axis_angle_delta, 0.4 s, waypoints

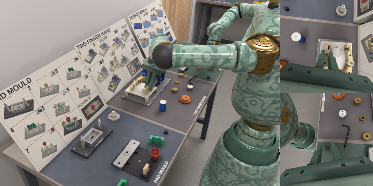R 306 -104 853, -13 48 -86, 97 26 0, 30. L 512 211 869, 6 43 -90, 99 -15 0, 13. Base. Camera 67 1092 1539, 40 -71 -58, -87 -49 0

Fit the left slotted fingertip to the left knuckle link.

right position: 0.0 0.0 0.0
left position: 0.0 -0.1 -1.1; rotation: -0.55 0.81 -0.22 0.1; gripper: 0.0
base: 0.0 0.0 0.0
